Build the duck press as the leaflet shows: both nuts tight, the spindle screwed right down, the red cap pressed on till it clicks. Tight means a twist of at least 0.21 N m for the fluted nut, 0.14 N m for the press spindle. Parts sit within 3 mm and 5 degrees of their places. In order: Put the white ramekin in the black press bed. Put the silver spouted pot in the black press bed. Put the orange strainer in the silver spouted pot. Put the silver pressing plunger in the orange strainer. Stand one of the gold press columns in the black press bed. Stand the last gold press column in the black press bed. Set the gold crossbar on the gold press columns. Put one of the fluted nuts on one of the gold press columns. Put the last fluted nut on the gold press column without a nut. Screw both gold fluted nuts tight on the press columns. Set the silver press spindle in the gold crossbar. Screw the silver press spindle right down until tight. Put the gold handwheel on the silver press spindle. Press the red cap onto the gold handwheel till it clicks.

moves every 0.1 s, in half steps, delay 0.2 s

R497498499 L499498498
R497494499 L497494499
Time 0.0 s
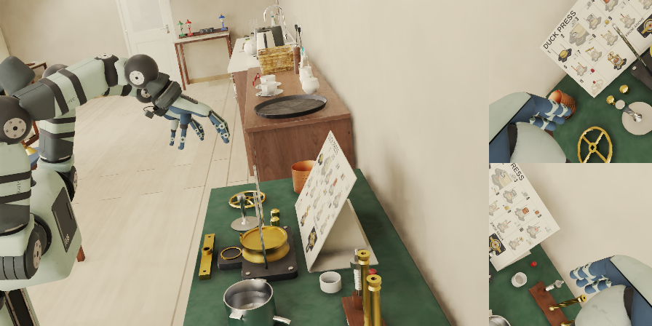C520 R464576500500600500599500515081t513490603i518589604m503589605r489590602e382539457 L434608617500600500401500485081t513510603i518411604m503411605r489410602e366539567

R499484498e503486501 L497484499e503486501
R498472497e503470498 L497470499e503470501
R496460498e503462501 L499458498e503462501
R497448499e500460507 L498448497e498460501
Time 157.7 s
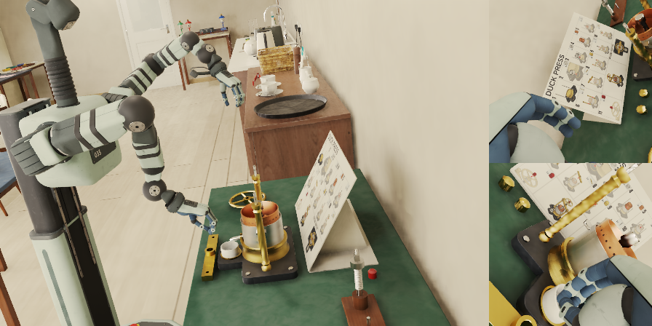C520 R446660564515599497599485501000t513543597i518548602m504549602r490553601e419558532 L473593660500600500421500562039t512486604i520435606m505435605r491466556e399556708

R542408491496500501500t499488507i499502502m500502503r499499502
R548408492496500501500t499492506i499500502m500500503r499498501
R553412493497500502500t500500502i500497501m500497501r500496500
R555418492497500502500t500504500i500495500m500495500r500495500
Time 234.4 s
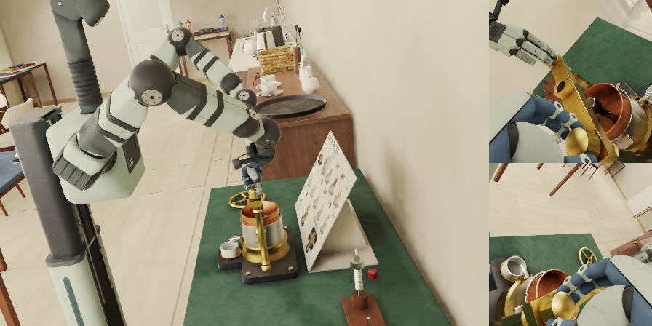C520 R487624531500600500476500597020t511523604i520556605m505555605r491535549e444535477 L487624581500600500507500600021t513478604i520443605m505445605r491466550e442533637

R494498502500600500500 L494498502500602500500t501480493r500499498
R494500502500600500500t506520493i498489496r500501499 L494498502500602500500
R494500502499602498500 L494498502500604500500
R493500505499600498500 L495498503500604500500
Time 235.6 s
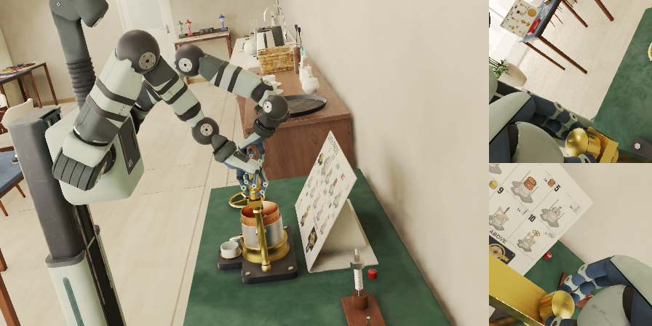C520 R486624531500600500593500464020t512523604i520557605m505555605r491536547e438523507 L487624581500600499593500464021t511478604i520444605m505446605r491464547e452542591

R499498503500500500500
hold
hold
R499498503500498500500t503512497i499492498m500495498 L498498504500498500500t502487497i499507498m500505498
R499498503500496500500t501502500i500499500m500499500 L498498504500496500500t500498500i500501500m500501500
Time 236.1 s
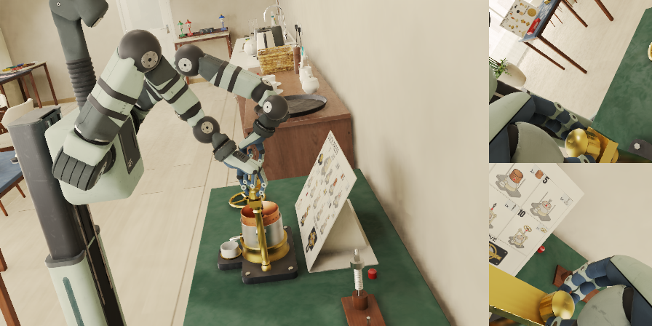C520 R486624531500600500593500462020t512523604i520557605m505555605r491536547e438523508 L487624581500600500593500464021t511478604i520444605m505446605r491464547e452542591

R499500503500490500500t500499500i500501500m500501500 L498498504500490500500t500501500i500499500m500499500
R498500504500478500500 L498498501500478500500
R499500503500450500500i500501500m500501500 L498500501499448498500t501500500i500499500m500499500
R498500501500422500500t500500499i500501500m500501500 L498500501499418498500t501500500i500499500
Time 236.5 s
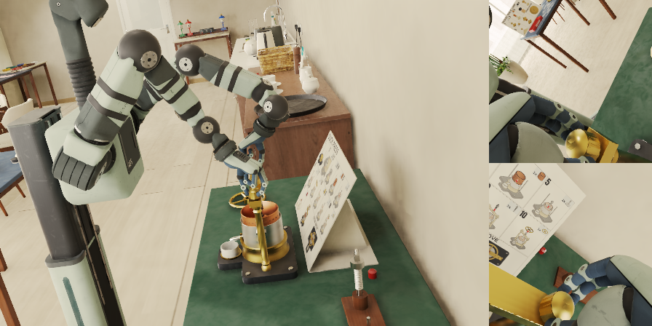C520 R486624531500600500595500468024t512521604i520559605m505556605r491536547e438522505 L487624581499600500595501470024t511480604i520443606m504444605r491464547e453542594

R497498499500408500500t500497500i500504500m500504500e491512380 L497500499500404500500t501504500i500496500m500496500
R497498499500406500500t500492500i500508500m500508500r500499503e483512400 L497500499500404500500t501507500i500493500m500492500r500501503
R497498499500404500500t501490500m501509500r500499504 L497498499500404500500t501508500i500492500m501489499r500501504
R497498499500402500500t501493500i500504500m501506500r500499504 L496496501500400500500t501505500m501494500r500501504
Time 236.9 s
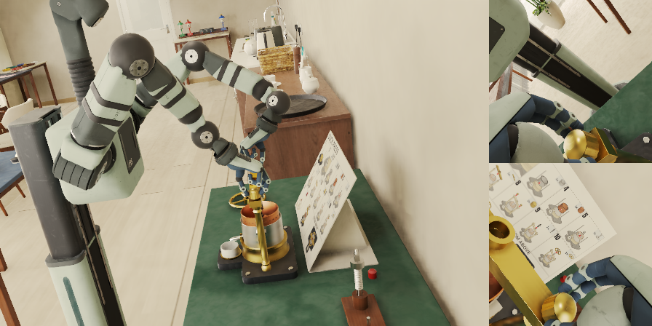C520 R486624531500600500594500534032t512517604i520563605m505561605r491536548e436524484 L487624581500600500592500539032t511484604i520439606m505439605r491464548e454540613

R497498499502402499500t500498500i500501500m500502500r500499505 L496496501499400498500r500501505
R499498498502400499500 L497498499499400498500r500501504e463482581
R499500498500400500500r500499503 L498498501500400500500
R498500501500400500500 L498498501500400500500r500500502
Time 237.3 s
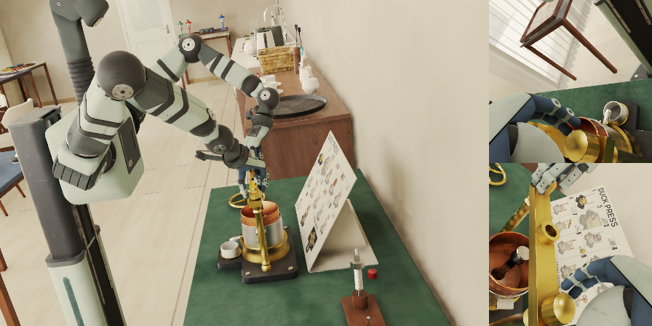C520 R486624531500600500545500589043t512511604i520567605m505567605r491534554e436532470 L487624581500600500538500592043t512488604i520433606m505433605r492466554e447535631

R498500501500402500500 L498500501499400498500r500500501
R497500499500402500500 L498500501499400498500
R496498498500402500500 L497498499500398500500
R496498498498404501500 L499498498500400500500
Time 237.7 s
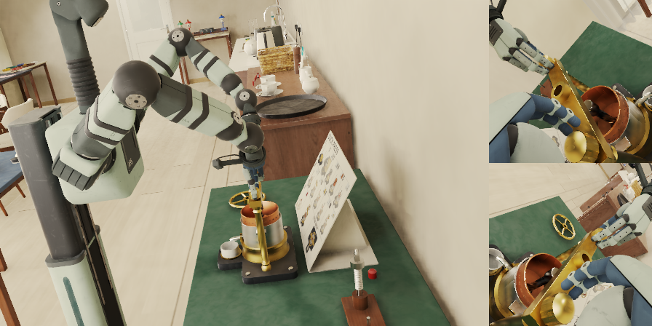C520 R487624531500600500480500598043t512512604i520567605m505567605r491533555e445536478 L487624581500600500471500596043t512489604i520433606m505433605r492466555e438531640

R498500497498404501500 L499498498501402497500
R499500498500406500500 L499498498502402499500e503472423
R496498498500408500500 L501498497500404500500e519492429
R496498501500408500500 L501496497499404498500e524498411
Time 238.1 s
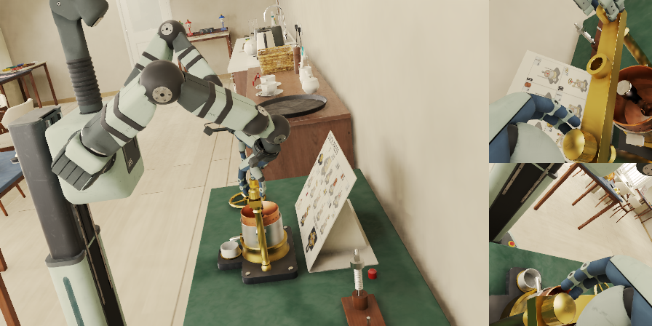C520 R487624531500600500414500551043t512512604i520567605m505567605r491533555e452539496 L486624581499600501409499541043t512489604i520433606m506433605r492466555e435523629

R497500502500406500500 L499496498499430498500
R497500499500404500500 L496498498502468499500
R497498499497430499500
R497496502497470499500
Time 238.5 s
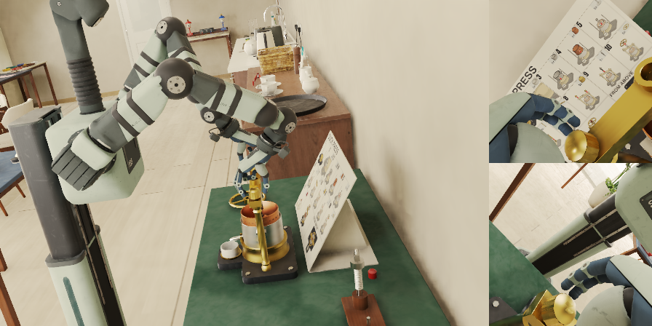C520 R487624531500600501401500489043t512512604i520567605m505567605r491533555e452540517 L487624581500600500400500493043t512489604i520433606m505433605r492466555e438522614

hold
L499500496500500500500
hold
L499498498
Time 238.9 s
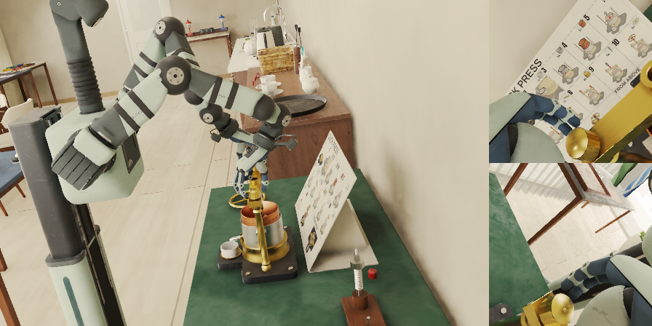C520 R486623531500600500406499466043t512512604i520567605m505567605r491533555e451541522 L487624581500600500400500491043t512489604i520433606m505433605r492466555e438522614

Rt500502500i500498500m500498500 Lt500498500i500503500m500502500
Rt500505500i500495500m500495500 Lt500495500i500505500m500505500
R497500499i500495500 Lt500495500i500505500m500505500
Rt500505500i500495500m500495500 Lt500495500i500506500m500505500
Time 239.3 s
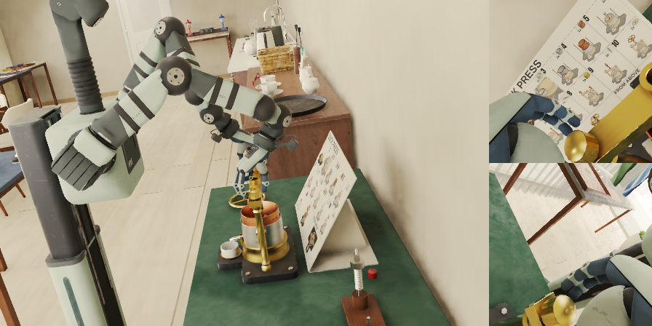C520 R486623531500600500406500467039t512513604i520565605m505565605r491533555e451541522 L487624581500600500400500491039t512487605i520436606m505435605r492466555e438522614

Rt500504500i500495500m500495500 Lt500496500i500506500m500505500
Rt500504500i500495500m500495500 Lt500496500i500506500m500505500
Rt500503500i500495500m501495500 Lt500496500i500507500m500505500
Rt500499500i500495500m501495500 Lt500496500i500507500m500501500
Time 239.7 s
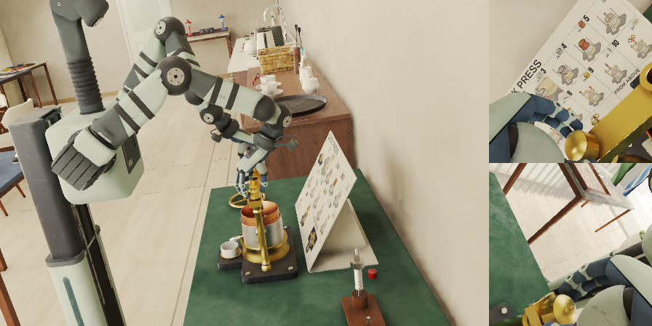C520 R487624531500600500406500467027t512518604i520558605m505559605r491533555e451541522 L487624581500600500400500491027t513481605i520443606m505441605r492466555e438522614

Ri500495500m500500499 Lt500495500i499501500
Rt501506499i500498499m500497498 Lt500495499i499505499m500504499
Rt501514497i499494498m499493497r500501498 Lt501488497i498509497m499508497r500500498
Rt502519495i499492497m500491497r500500497 Lt502481493i498514495m499512495
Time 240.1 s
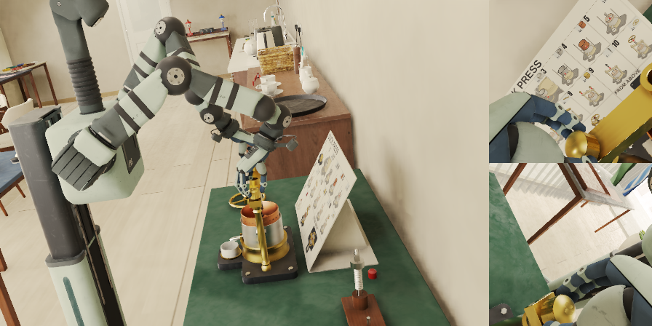C520 R486624531500600500406499467026t512518604i520555606m505557605r491533555e451541522 L487624581500600500400500491024t513479605i520444607m506442606r492466555e438522614

R497498499500508500500t501514497i499493498m500493498 L496500501500510500500t502480493m499512495r500500497
R497498499502544499500i499492498m500492498r500500498 L496500501500546500500t502479493i498514496m500512496e495504557
R497498499502580499500r500500498 L496500501501582502500r500500498e483500577
R497500499500594500500r500500498 L497500502500596500500r500500498e483504577
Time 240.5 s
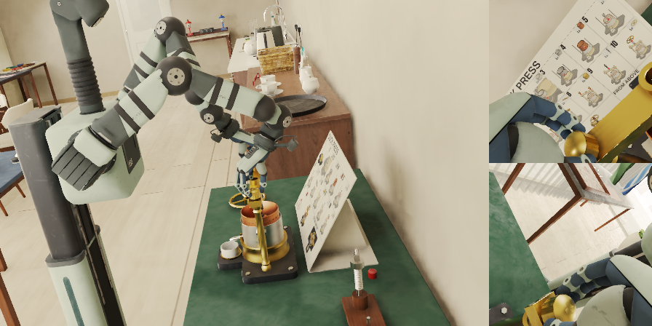C520 R487624531500600500403500474023t512520604i520555605m506556605r491534552e452540517 L487624581500600500400500500020t513477604i520446606m504443605r492466553e437522619

R498500501500596500500r500500498 L497500502498600501500r500500498
R500500500500596500500t502515496m499491497r500501498 L497500502498602501500
R501500502500598500500t502517495i498492497m499489496r500501498 L498500501499604498500i497512496r500499498
R500500500502600499500t502519494i498491496m499488495r500501498 L498500501499604498500
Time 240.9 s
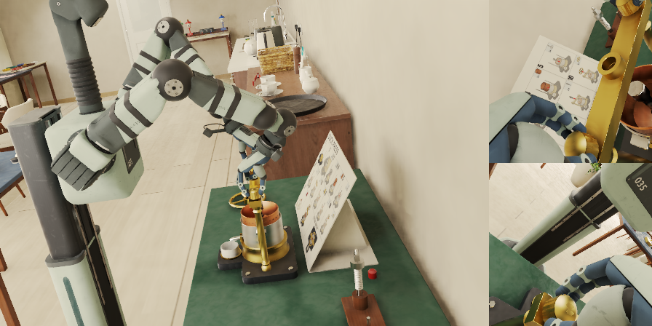C520 R486624531500600500415500552021t512521604i521554605m505557605r491534550e452539495 L487624581499600500432499573020t513478604i521447606m505444605r492466550e435526637

R502498499501600497500i498490497 L498500501500604500500
R502498499499600498500r500501499 L500500500500604500500t501479493r500499498
R502498499502602499500r500501499 L500500500500604500500
R502498499502600499500 L500500500500604500500
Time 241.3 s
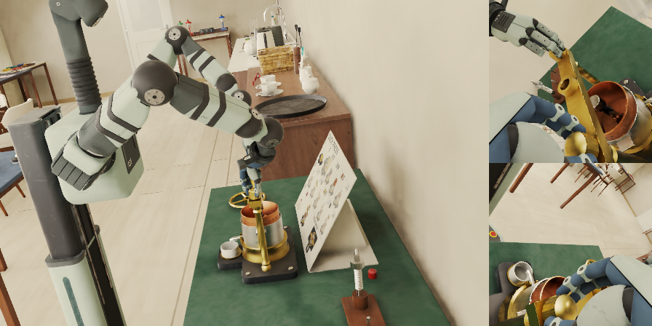C520 R486624531500600500466500594021t513522604i520554605m504556605r491535548e444535478 L486624581500600500495500600020t513478604i520447606m505444605r492465549e442533636

R502498496499600498500 L499500498500604500500
R502498496499602498500 L501500497500604500500
R502498496499602498500e480474514 L501500497502604499500
R501500494499600498500 L499500496502602499500
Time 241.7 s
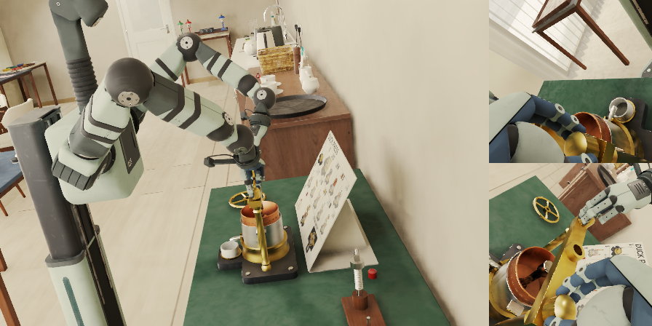C520 R486624532499600500540500592021t513522604i520554605m504556605r491536547e436530471 L486624582500600499567501574020t514478604i520447606m505444605r492464547e452539622

R501500494499598498500 L499500496502600499500
R500500493497596499500t499518495e512472584 L499500496500598500500t499479493m500510496r500499500
R500500493497594499500e518484594 L498500494500596500500
R500500493497594499500 L498500494502570499500
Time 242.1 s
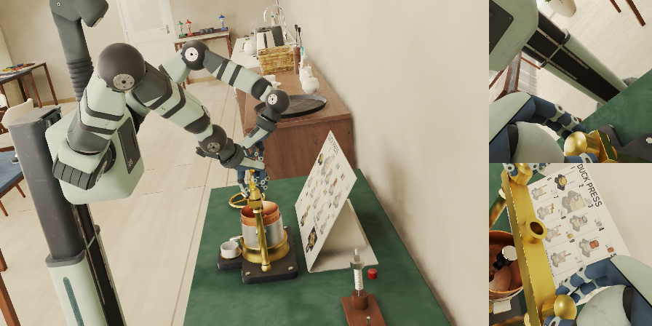C520 R486624532500600501592500539021t514522604i521554605m504556605r491536547e436524484 L487624582500600499600500505020t514478604i520447606m505445605r492464547e454542601

R497500492497598499500 L497498495502530499500
R497500492497576499500
R495500493497534499500
hold
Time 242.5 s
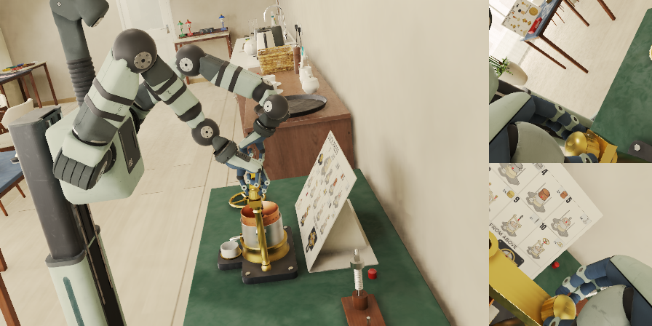C520 R487624532500600501595500470020t513522604i520554605m504556605r491536547e437522508 L487624582499600500593501464020t513478604i520447606m505445605r491463547e452542591

hold
Rt500518494i498492497m500490496 L495500493t499480494
Rt500509498i499496499m501495499 L495500493499498498500t499490497i499506498m500505498
R494498492498496501500t500499500i501500500m500499500 L495500493499496498500t501500500i500499500m500500501
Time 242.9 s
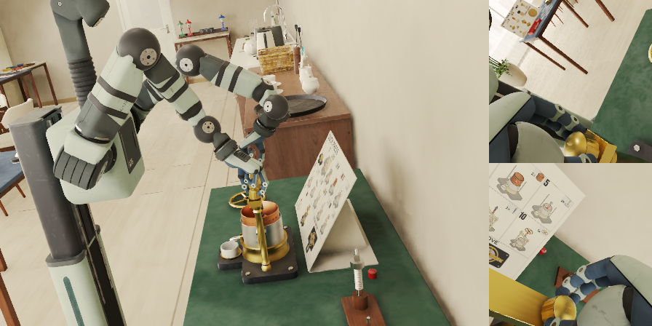C520 R487624532500600501593500462020t513522604i520553605m504556605r491536547e437522509 L487624582499600500594501465020t513478604i520447606m505444605r492463547e452542591

R494498492498490501500i500501500m500501500 L495500493500490500500t500501500m500499500
R495500493498478501500 L495498493500478500500
R497502495498448501500t499500500i499500500 L498500497501448497500t499500500i499500500m500499500
R497502495498420501500t499499500i499500500m500502500 L496500498502418499500t499501500i499500500m500499500
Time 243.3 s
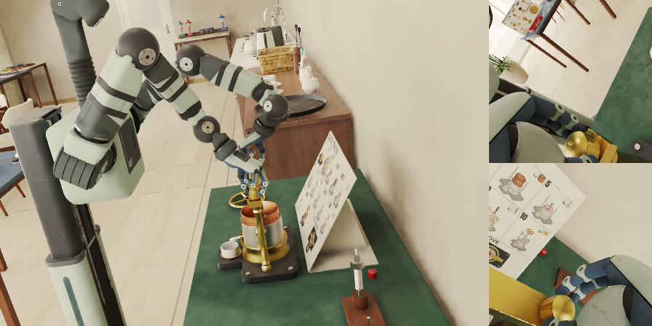C520 R486623531500600501594500467025t514519605i521556606m505557605r491536547e437521506 L487624582499600500595501470024t514481605i520444606m505443606r491463547e453542594

R496502498498408501500t499495500i500505500m500505500r500500501e495512387 L498500497500406500500t500504499i499496499m500495499r500500501
R496502501500406500500t500493500i500510499m500509500r500499504e487512407 L499500498500404500500t500508499i499489498m500492499r500501504
R496500501500404500500t500494500i499511499r500498505 L497498502500402500500t500509500i500487498m500491500r500502505
R497496502500400500500i499507500m501505500r500498506 L495496503499400498500t500505500i500493499m500495500r500502506
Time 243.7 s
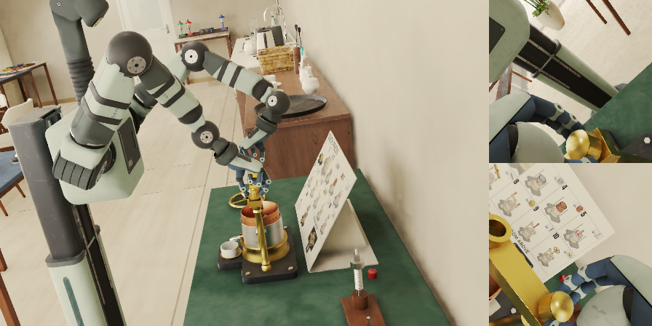C520 R486624531499600500594501534034t512515605i521562606m505562605r491536548e435523485 L487624581500600501592500539033t513485604i519439606m505438605r492464548e454540612

R498498501502400499500i500501500 L497498502499400498500t500501500i501499500
R499500498502402499500r500500503 L498500501500400500500t500499500r500501503e465484580
R499500498500400500500i500498500 L500500500500398500500i500501501
R498498501500400500500 L498498501499400498500
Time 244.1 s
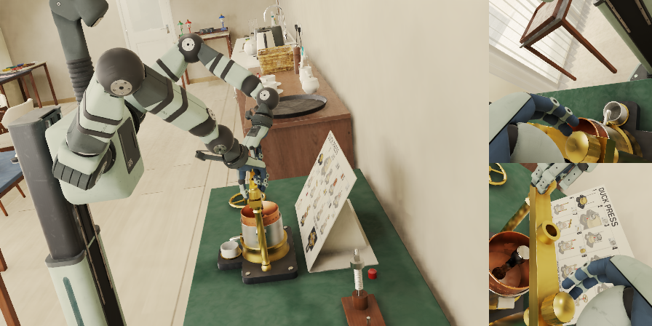C520 R486624531500600500554500584043t513512605i520568605m505567605r491534554e436531471 L486624581500600501547500588044t513489604i520433605m505433605r492466554e447535631

R498498501500400500500 L498498501499400498500t500499500
R497500499500402500500 L498500501499400498500
R497500499500402500500 L499498498500398500500
R497500499500402500500 L499498498500400500500
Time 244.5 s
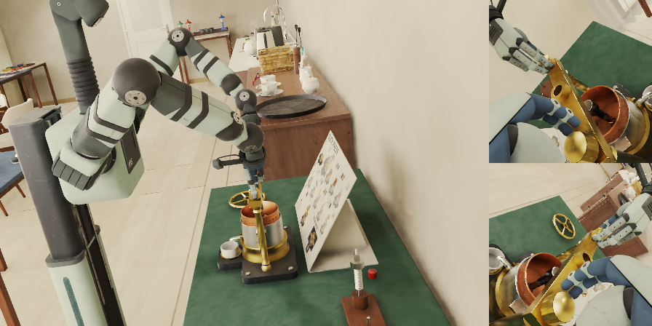C520 R487624531500600500480500598043t513512605i520567605m505567605r491534555e445535479 L487624581500600500471500596043t513489604i520433606m505433605r492466555e438530640

R496500498500404500500 L499498498502402499500
R496498498498406501500 L499498498502402499500e502470421
R496498498498408501500 L499498498499404498500e519492429
R497500502500408500500 L500498500499406498500e523498414
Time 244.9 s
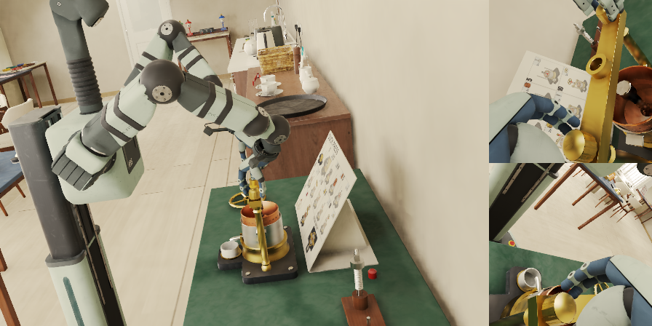C520 R487624531501600501418500558042t513512605i520567605m505567605r491534555e452539496 L487624581499600501413499549043t513488604i520433606m505433605r492466555e435523628

R497500502500406500500 L500498500499428498500
R497498499500406500500 L499498498502466499500
R497498502500430500500
R497498502498470501500 L496498501
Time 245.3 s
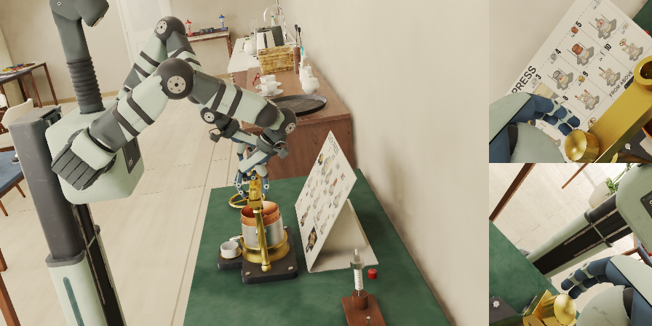C520 R486624531500600501401500489042t513512605i520567605m505567605r491534555e452541517 L487624581500600500400500492043t513488604i520433606m505433605r492466555e438522613

hold
hold
hold
R497500499501500497500
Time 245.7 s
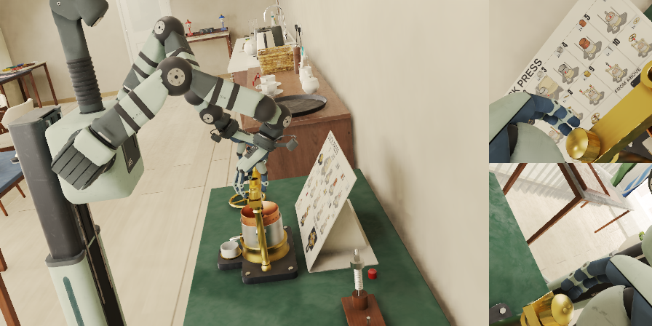C520 R486624531499600500406499467042t513512605i520567605m505567605r491534555e452541522 L487624581500600500400500491043t513488604i520433606m505433605r492466555e438522613

Rt500502500i500498500m500498500 Lt500498500i500502500m500502500
R496498501500500500500t500505500i500495500m500495500 Lt500495500i500505500m500505500
Ri500495500m500495500 Li500505500
Rt500505500i500495500m500495500 Lt500496500i500506500m500505500
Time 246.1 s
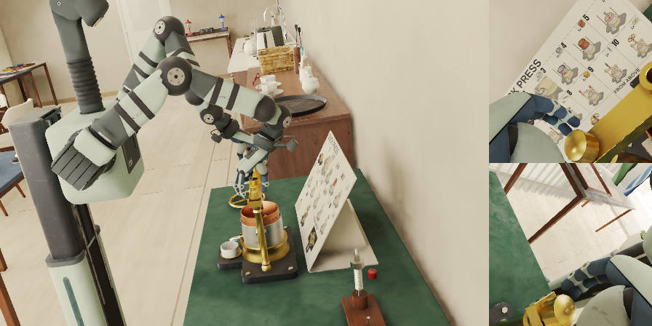C520 R486624531500600500406500467041t513513605i520566605m505566605r491534555e451541522 L487624581500600500400500491041t513487604i520434606m505434605r492466555e438522613

Rt500504500i500495500m500495500 Lt500496500i500506500m500505500
Rt500504500i500495500m500495500 Li500506500m500505500
Rt500505500i500495500m500495500 Lt500497500i500506500m500505500
R497498499t500500499i500495500m500495500 Lt500496500i500501499m500499500
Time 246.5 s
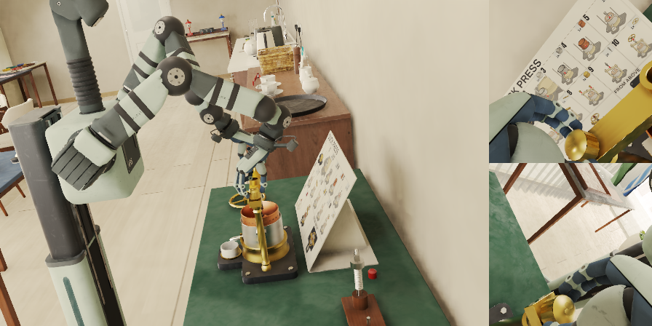C520 R486624531500600500406500467027t513518605i520558605m505558605r491534555e451541522 L487624581500600501400500491027t513482604i520442606m505441605r492466555e438522613

Ri500495500m500499500 Li500500499m500499500
Rt500503499i500499499m500498499 Li500505499m500503499
Rt501513498i499497499m500495498r500500499 Lt501490498i499510498m500508498r500500498
Rt501520496i499494498m499492497r500500497 Lt501483495i498514497m499512496
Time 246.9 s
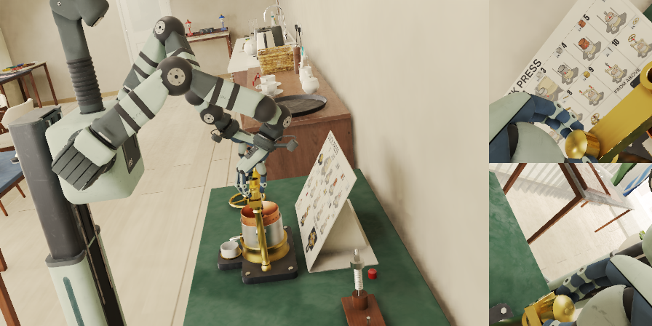C520 R486624531499600500406500467025t513518604i520554606m505556606r491534555e451541522 L487624581500600501400500491026t513479604i520442605m505441605r492466555e438522613

R497498499500510500500t501517496 L497500499500510500500t502481494i498513496r500500497
R497500499500544500500t501515496i499493498 L496500498500546500500t502480493i498514496m500510496e497506560
R496500498500578500500r500500498 L494500499498582501500r500500498e484502579
R497500499500594500500r500500498 L494500499498598501500r500500498e484504576
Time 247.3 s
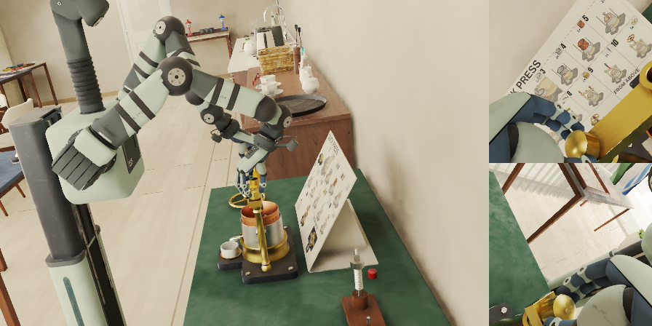C520 R487624531500600500403500474021t513522604i520555605m505556605r491534552e453541517 L487624581500600501400500499022t513479604i520444606m504444605r492466553e437522619

R497500499500596500500t501515496i499492498m500491497r500500498 L496500498500600500500t502480494r500500498
R497498499500598500500t501516495m500490496r500501498 L496500498500600500500
R499500498500600500500t502518494i499491497r500501498 L497500499500604500500i498513496r500499498
R499500498501600497500t502519494i498490497m500489496r500501498 L497500499500606500500
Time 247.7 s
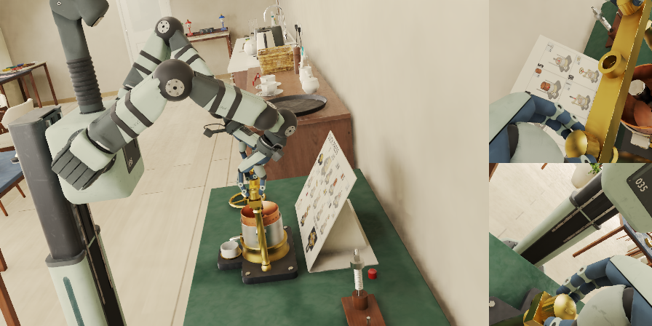C520 R486624531499600500410500543021t513522604i520554605m505556605r491534550e452539496 L487624581500600500424500566022t512479604i520445606m505444605r492466550e435526636

R499498498501600497500t502520494r500501498 L496500498500604500500
R501498497500600500500m500488495 L496500498500604500500t504479494r500499498
R501500497500600500500r500501499 L497500499500604500500
R501500497500600500500 L497500499500604500500
